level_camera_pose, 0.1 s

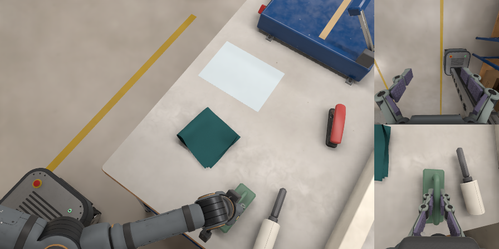R 156 907 156, 41 89 22, 72 -17 -67, 12. L -775 755 713, 0 100 0, 81 0 -59, 106. Camera 975, 1 91 41, 100 -1 0
R539727289541589522572483433012 L306689428500600500581500441106

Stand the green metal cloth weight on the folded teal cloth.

R538723289541588522572483433000
